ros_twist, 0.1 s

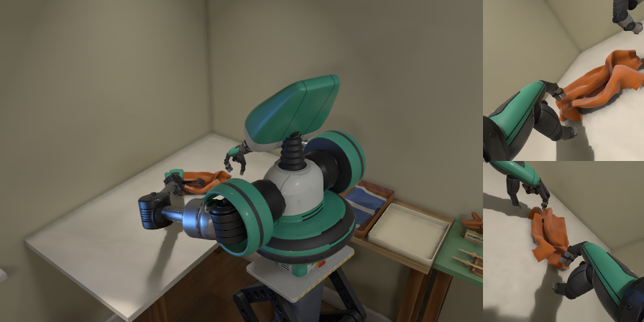R 559 -260 97, 0 0 -100, 96 27 0, 42, tips 15 18 125, 24 75 125, 6 75 125, -10 40 66, -21 39 59. L 673 -47 54, 34 -24 -91, -74 52 -42, 67, tips 15 -6 125, 24 -88 125, 6 -88 125, -10 -40 66, -21 -40 59. Base. Camera -599 767 1072, 63 -58 -51, -68 -74 0

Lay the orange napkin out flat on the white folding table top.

right_twist: {linear: {x: 0.000, y: 0.000, z: 0.000}, angular: {x: 0.00, y: 0.00, z: 0.00}}
right_gripper: {position: 0.042}
right_thumb: {thumb_x: 0.000, thumb_y: 0.000, thumb_z: 0.000}
right_index: {index_x: 0.000, index_y: 0.000, index_z: 0.000}
right_middle: {middle_x: 0.000, middle_y: 0.000, middle_z: 0.000}
right_ring: {ring_x: 0.000, ring_y: 0.000, ring_z: 0.000}
right_little: {little_x: 0.000, little_y: 0.000, little_z: 0.000}
left_twist: {linear: {x: 0.005, y: -0.005, z: 0.003}, angular: {x: 0.01, y: -0.04, z: 0.02}}
left_gripper: {position: 0.096}
left_thumb: {thumb_x: 0.000, thumb_y: 0.039, thumb_z: -0.009}
left_index: {index_x: 0.000, index_y: -0.032, index_z: 0.001}
left_middle: {middle_x: 0.000, middle_y: -0.045, middle_z: 0.001}
left_ring: {ring_x: 0.000, ring_y: 0.000, ring_z: 0.000}
left_little: {little_x: 0.000, little_y: 0.000, little_z: 0.000}
cmd_vel: {linear: {x: 0.000, y: 0.000}, angular: {z: 0.00}}
